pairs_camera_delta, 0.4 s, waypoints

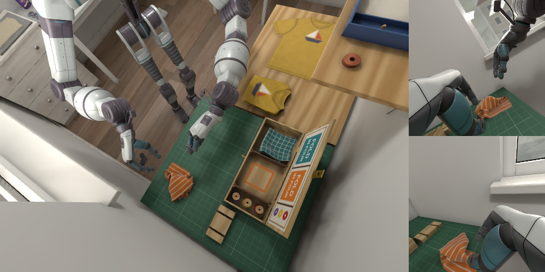R -213 109 803, 71 48 52, -39 88 -28, 19, tips 22 30 154, 23 85 155, 8 55 93. L -40 47 820, -21 74 65, 50 -49 72, 22, tips 21 -29 153, 22 -88 155, 9 -54 93. Base. Camera 1666, -17 -33 -93

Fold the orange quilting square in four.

R: position x=-31 y=+12 z=+36 rotation rx=+2.9 ry=+5.5 rz=+6.1 thumb thumb_x=+0 thumb_y=+0 thumb_z=+0 index index_x=+0 index_y=+0 index_z=+0 middle middle_x=+0 middle_y=+0 middle_z=+0 | L: position x=-49 y=+82 z=+16 rotation rx=-10.0 ry=-2.3 rz=+0.6 grip=-1 thumb thumb_x=+0 thumb_y=+0 thumb_z=+0 index index_x=+0 index_y=+1 index_z=+0 middle middle_x=+0 middle_y=+0 middle_z=+0 | base forward=+0 left=+0 turn_left=+0.0
